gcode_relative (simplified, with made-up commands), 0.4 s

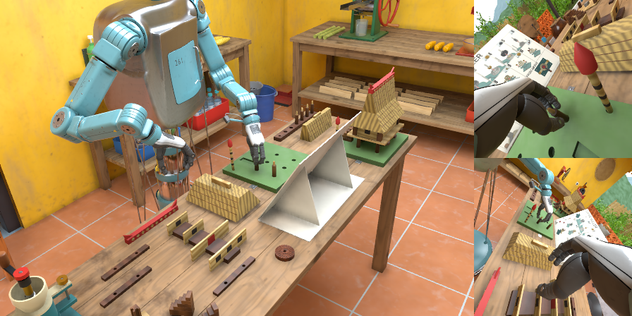R 269 -382 973, 0 0 -100, 65 76 0, 52, tips 15 13 124, 24 80 126, 6 80 125. L 398 -22 822, 3 -4 -100, -69 72 -5, 17, tips 15 -30 124, 24 -62 125, 6 -63 125. Base. Camera 894 -1337 1641, -35 79 -50, 93 37 -5

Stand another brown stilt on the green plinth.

T1 G91 G1 X0.0 Y0.0 Z0.0 A0.0 B0.0 C0.0 S51.9
T2 G91 G1 X3.8 Y46.9 Z39.7 A0.0 B0.0 C0.0 S28.0
T2 M100 (index) -1.0 -1.7 0.0
